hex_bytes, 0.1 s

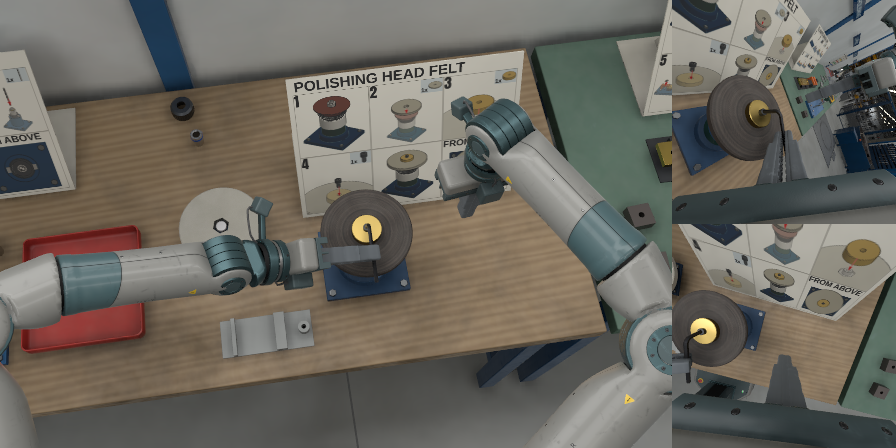R 214 1094 466, 0 100 0, 96 0 27, 0. L 53 1105 391, 84 49 24, 53 -84 -14, 5. Base. Camera 1313, 0 93 37, 100 0 0

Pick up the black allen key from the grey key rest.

800800800800800800FFF8038107F88107DE7AFFFA800800800
